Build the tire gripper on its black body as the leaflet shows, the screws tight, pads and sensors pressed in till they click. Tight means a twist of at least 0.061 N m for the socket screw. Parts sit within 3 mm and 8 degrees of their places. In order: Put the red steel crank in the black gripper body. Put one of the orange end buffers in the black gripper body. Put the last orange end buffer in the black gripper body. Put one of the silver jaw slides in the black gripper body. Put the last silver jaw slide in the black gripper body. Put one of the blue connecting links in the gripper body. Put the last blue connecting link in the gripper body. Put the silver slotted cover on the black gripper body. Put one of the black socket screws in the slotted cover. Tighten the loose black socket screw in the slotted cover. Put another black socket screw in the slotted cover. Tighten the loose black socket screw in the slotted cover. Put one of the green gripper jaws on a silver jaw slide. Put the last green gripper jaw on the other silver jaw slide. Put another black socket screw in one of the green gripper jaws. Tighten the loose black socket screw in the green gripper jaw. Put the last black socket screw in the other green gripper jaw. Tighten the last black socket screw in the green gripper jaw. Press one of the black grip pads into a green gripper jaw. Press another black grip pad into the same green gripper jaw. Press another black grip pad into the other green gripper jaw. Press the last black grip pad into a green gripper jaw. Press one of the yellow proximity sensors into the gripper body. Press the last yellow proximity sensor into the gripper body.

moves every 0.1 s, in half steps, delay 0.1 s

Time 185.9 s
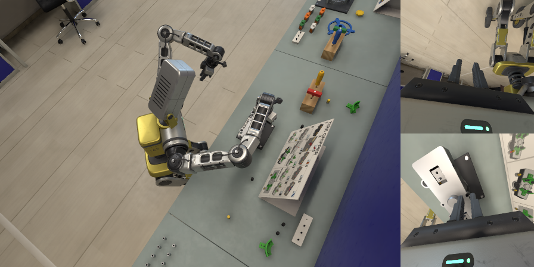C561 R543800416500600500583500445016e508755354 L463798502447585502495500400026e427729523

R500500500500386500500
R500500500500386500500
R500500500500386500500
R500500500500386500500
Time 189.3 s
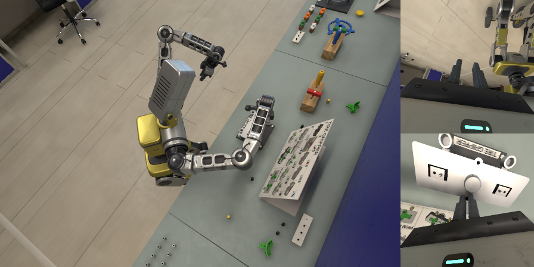C561 R543805416500600500530500595007e510762353 L463798502447585502495500400026e427729523

R500500500500614500500
R500500500500614500500
R500500500501614499500
R500500500501614499500
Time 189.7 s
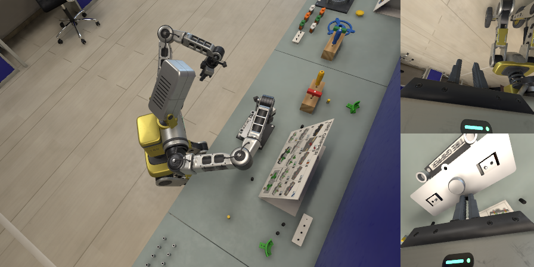C561 R543805416500600500591500541007e509760353 L463798502447585502495500400026e426729523

R500500500500612500500
R500500500500612500500
R500500500500614500500
R500500500500614500500e496486498
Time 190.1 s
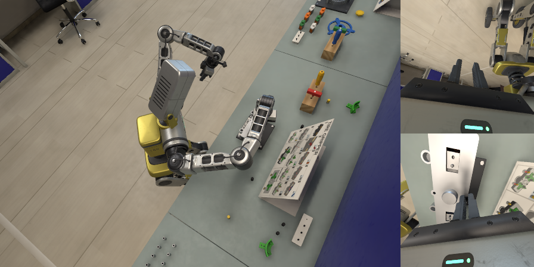C561 R543805416500600500592500460007e509759353 L463798502447585502495500400026e426729523

R500500500500614500500
R500502500500614500500
R500502500500614500500
R500502500499614499500
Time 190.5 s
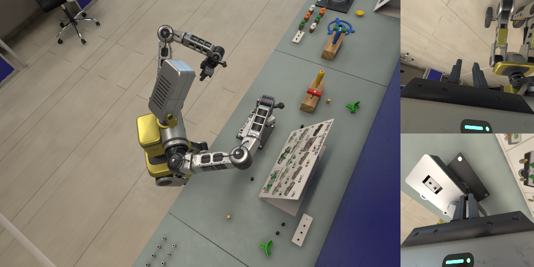C561 R543805416500600500532500405007e508756353 L463798502448585502495500400026e427729523

R500502500500614500500
R500502500500614500500
R500502500500612500500
R500502500500612500500e494482503
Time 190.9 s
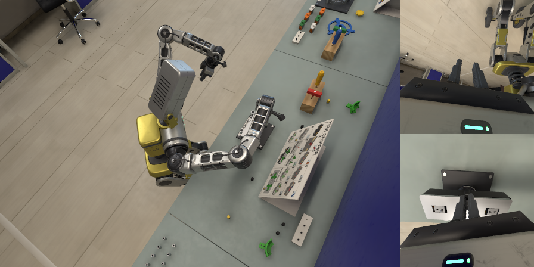C561 R543805416500600500451500413007e508754353 L463798502447585502495500400026e427729523

R500502500500614500500
R500502500500614500500
R500502500500614500500
R500502500500614500500
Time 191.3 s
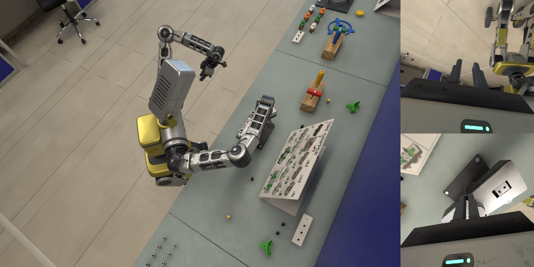C561 R543805416500600500402500478007e507751354 L463798502447585502495500400026e427729523

R500502500500606500500
R500502500500566500500
R500502500500526500500
hold
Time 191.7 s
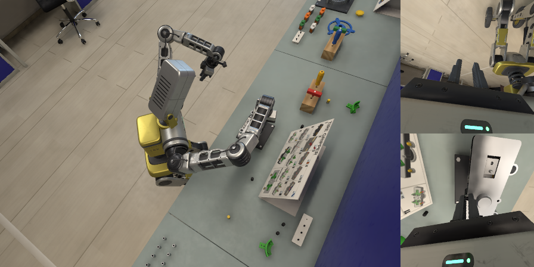C561 R543805416500600500404500529007e506749354 L463798502448585502495500400026e427729523

hold
R500502500500498500514
R500502500500498500508
R500500500
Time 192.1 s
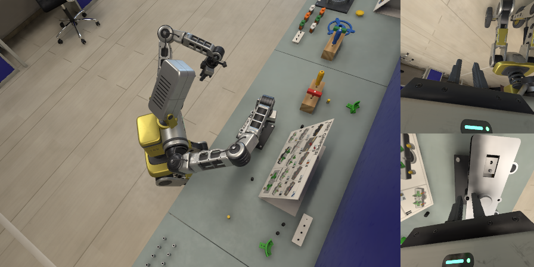C561 R543805416500600500404500529015e506749354 L463798502447585502495500400026e427729523

R500486500
R500472500500492500500
R500474500500452500500
R500490500500408500500
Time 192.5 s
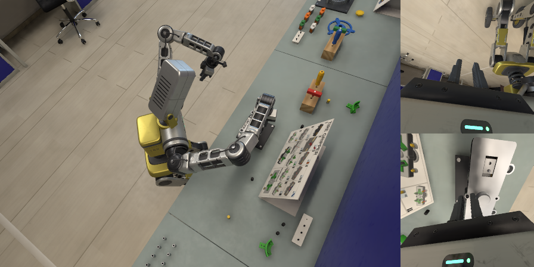C561 R543801416500600500401500515015e506748355 L463798502448585502495500400026e426729523

R501500499500386500500
R500500500500384500500
R500500500500384500500
R501500501500382500500
